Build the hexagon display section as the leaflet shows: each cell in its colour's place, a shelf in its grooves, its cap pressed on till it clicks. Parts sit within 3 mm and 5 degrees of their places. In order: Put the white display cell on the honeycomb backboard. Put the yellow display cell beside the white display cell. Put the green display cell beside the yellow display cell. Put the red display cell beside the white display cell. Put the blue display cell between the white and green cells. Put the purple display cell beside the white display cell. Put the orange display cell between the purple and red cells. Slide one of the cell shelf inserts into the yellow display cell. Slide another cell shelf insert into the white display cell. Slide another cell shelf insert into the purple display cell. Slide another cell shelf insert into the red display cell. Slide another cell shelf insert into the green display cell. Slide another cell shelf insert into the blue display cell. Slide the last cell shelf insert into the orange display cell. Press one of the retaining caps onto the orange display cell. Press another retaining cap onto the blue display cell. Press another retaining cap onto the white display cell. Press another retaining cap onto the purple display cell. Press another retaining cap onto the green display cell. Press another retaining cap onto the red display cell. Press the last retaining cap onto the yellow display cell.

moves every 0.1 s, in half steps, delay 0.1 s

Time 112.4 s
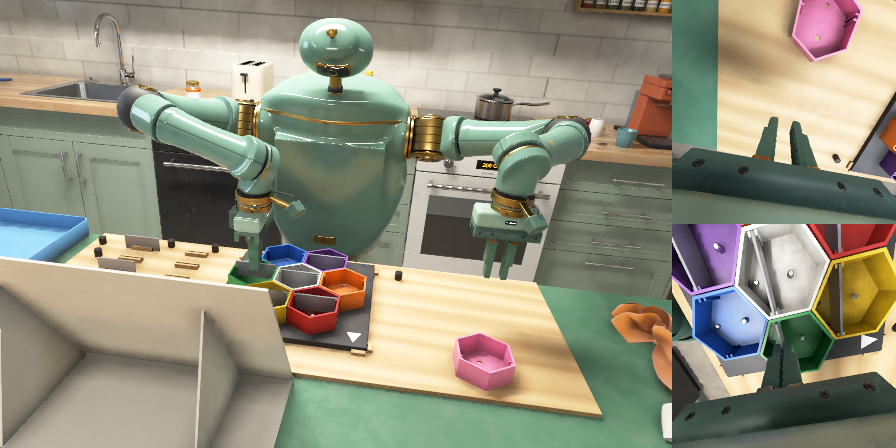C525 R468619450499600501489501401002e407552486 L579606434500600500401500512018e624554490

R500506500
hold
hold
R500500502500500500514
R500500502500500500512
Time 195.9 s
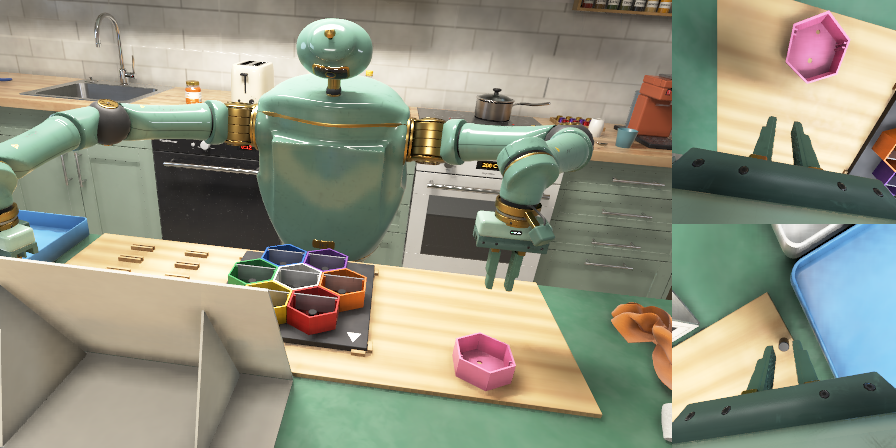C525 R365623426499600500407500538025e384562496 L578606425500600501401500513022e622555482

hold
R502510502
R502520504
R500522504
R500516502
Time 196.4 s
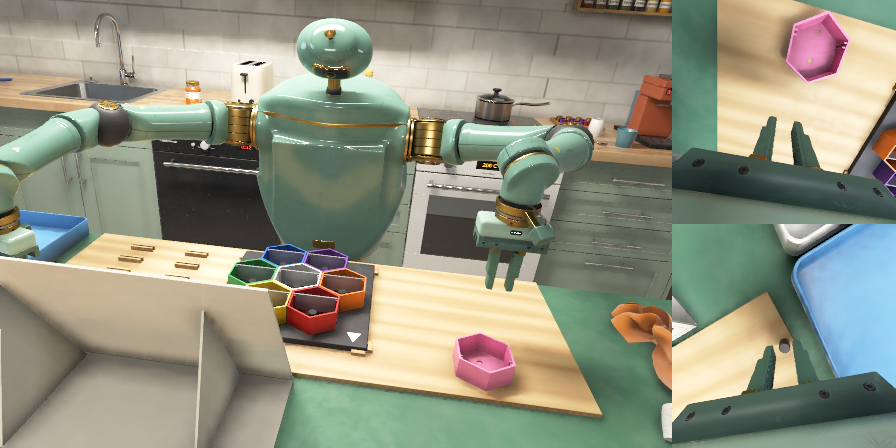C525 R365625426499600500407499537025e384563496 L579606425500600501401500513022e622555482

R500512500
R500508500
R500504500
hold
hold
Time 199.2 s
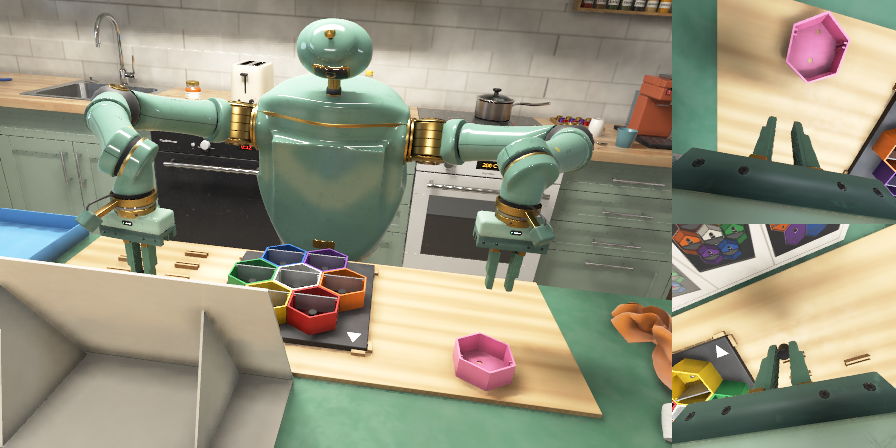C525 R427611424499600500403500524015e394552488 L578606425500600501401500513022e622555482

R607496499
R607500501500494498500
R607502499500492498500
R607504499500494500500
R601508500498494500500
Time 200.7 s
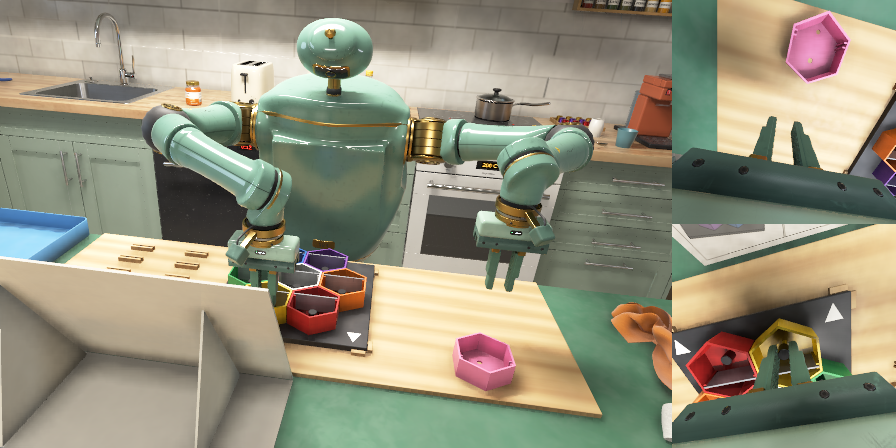C525 R476620423500600500401500512015e424557472 L579606425500600501401500513022e622555482

hold
R498504502
R498510502498500500500
R498514502
R500514500
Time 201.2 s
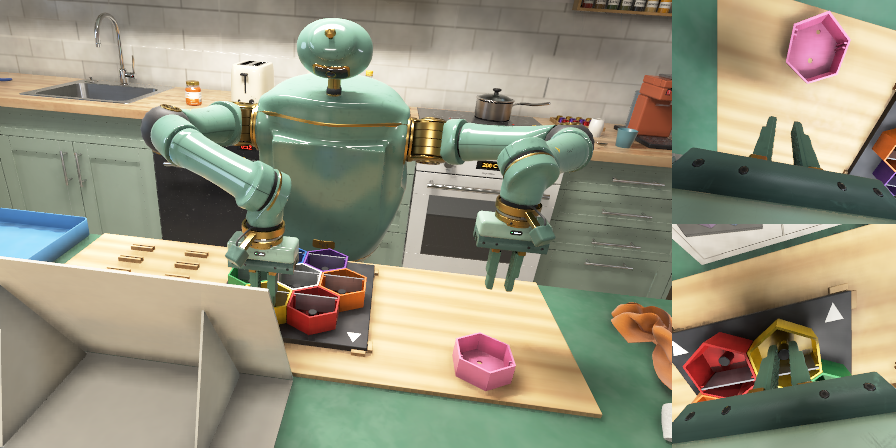C525 R476622423500600499401500513015e423558472 L579606425500600501401500513022e622555482

R500514500
R500512502
R500512502
R500514502
hold
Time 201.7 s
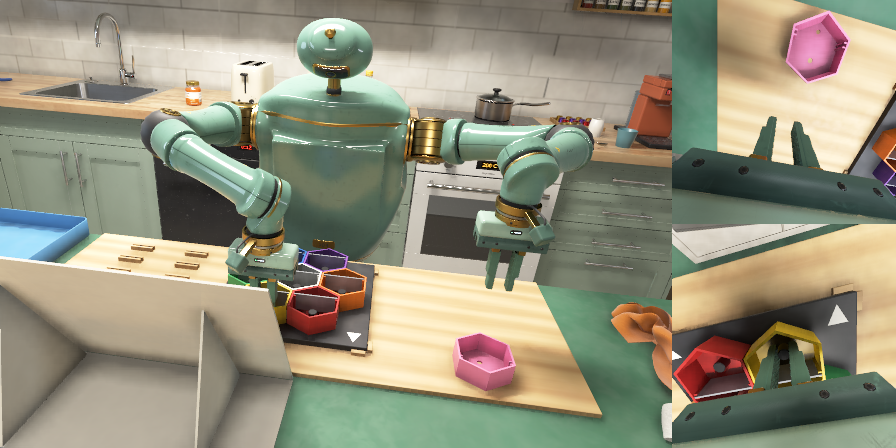C525 R476624423500600499401500512015e423559472 L579606425500600501401500513022e622555482

hold
R500504502
R500498502
R500496502
hold
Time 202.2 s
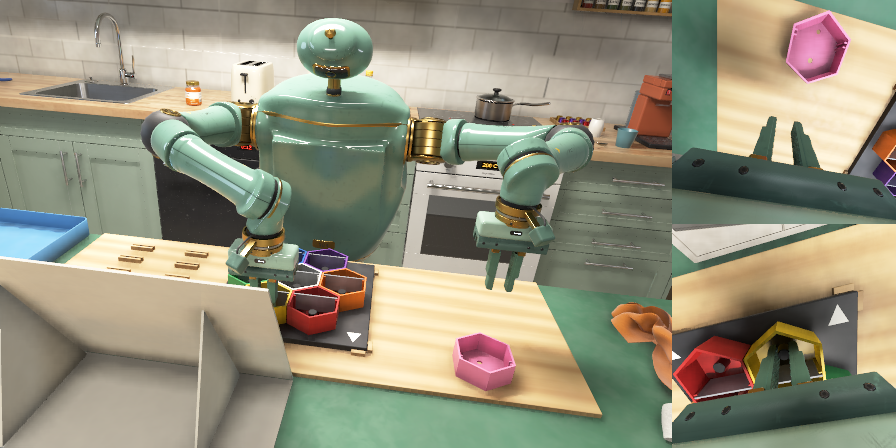C525 R476625423500600499401500512015e423559472 L579606425500600501401500513022e622555482

hold
R500496502500500500514
R500496502500500500512
hold
hold
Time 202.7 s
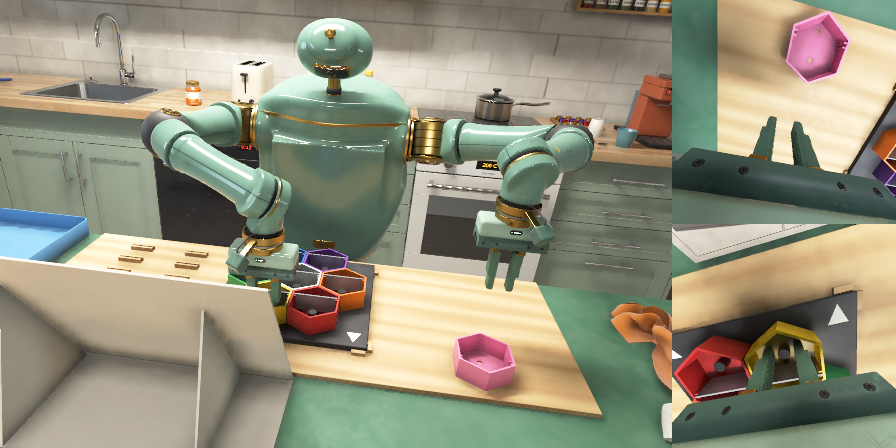C525 R476624423500600499401500512027e424559472 L579606425500600501401500513022e622555482

R500498502
R500486502
R498474502
R498462500
R498452502
R491444507
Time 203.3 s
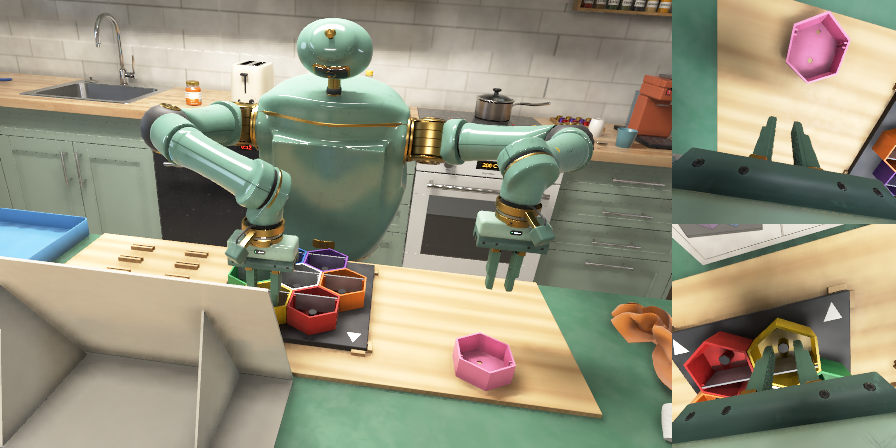C525 R476619423500600499401500512027e423556472 L579606425500600501401500513022e622555482

R478440515
R451442530
R429448545
R416458553
R412468555
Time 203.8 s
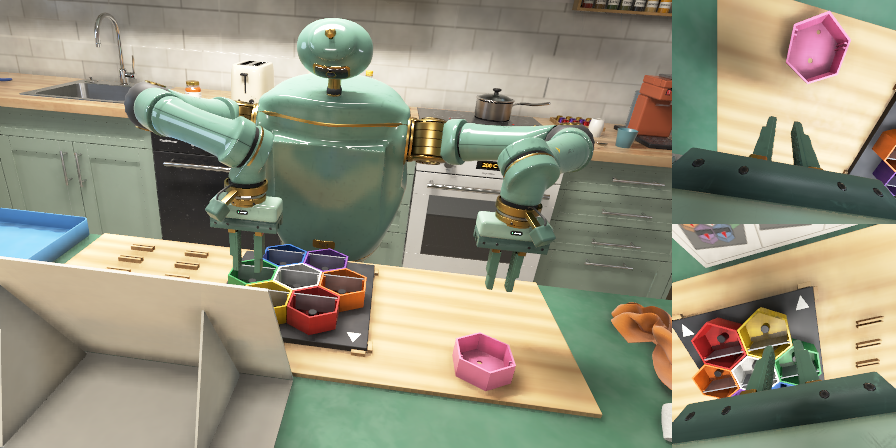C525 R466604429500600499401500512027e413547478 L579606425500600501401500513022e622555482

R410478558
R408484558
R408492558
R414498555
R429504545
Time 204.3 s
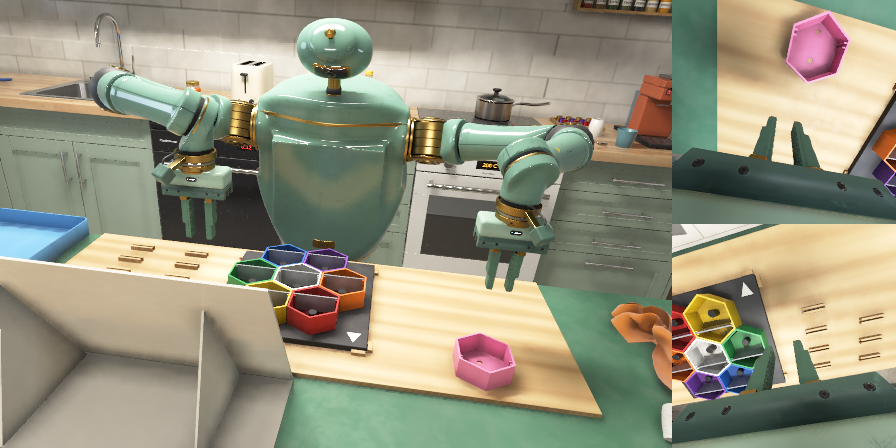C525 R442598444500600498401500512027e390544495 L578606425500600501401500513022e622555482

R444508535
R461514525
R474518517
R487512510
hold
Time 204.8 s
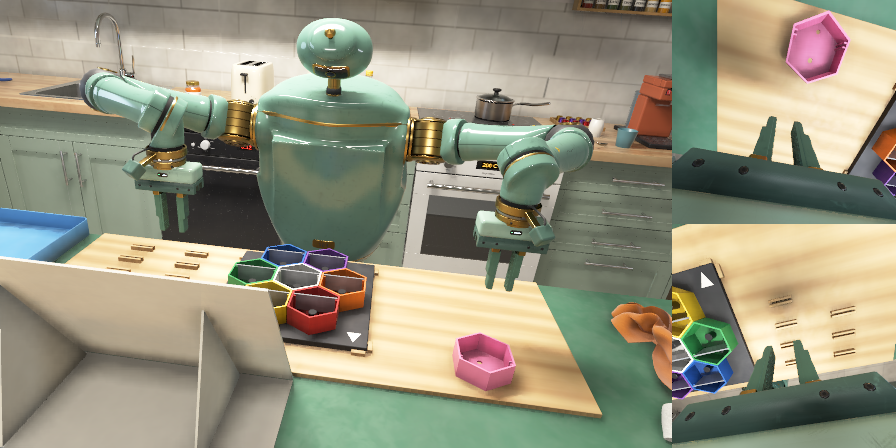C525 R429601453500600499401500512027e380547507 L578606425500600501401500513022e622555482

hold
hold
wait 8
R498500502
hold
hold
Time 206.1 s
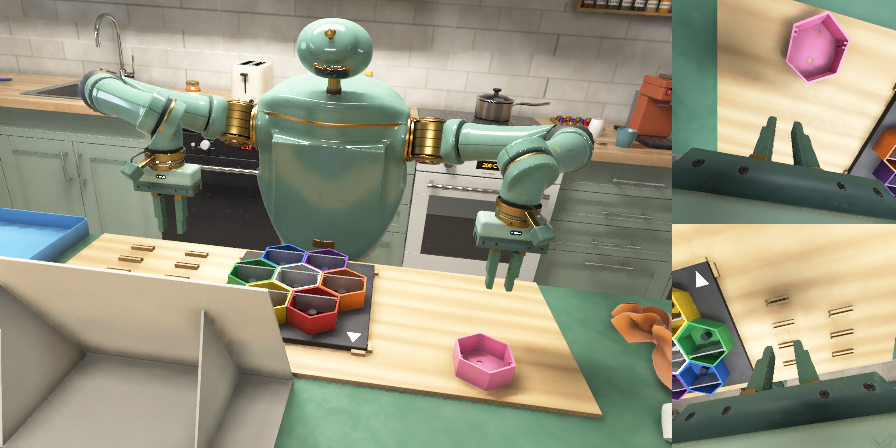C525 R428602454500600499401500512027e379548507 L578606425500600501401500513022e622555482

done
